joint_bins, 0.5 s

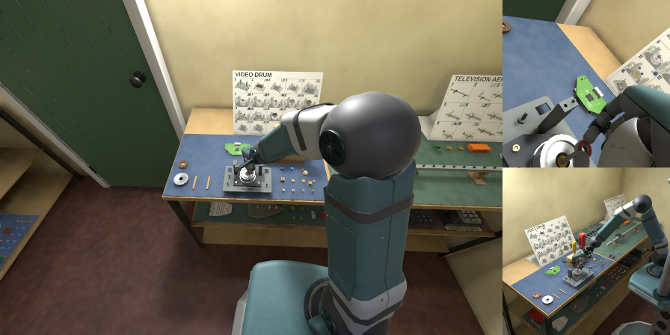R joints -32 22 122 -1 5, 484 284 91, -5 4 -100, 89 46 -2, 5, tips 18 32 107, 18 60 108, 6 44 64. Torso joints 571. Base. Head 10 53. Camera 13 186 729, 59 11 -80, 18 -98 0

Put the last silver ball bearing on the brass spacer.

128 131 129 125 128 0 128 128 128 128 128 128 128 128 128 128 128 128 128 128 128
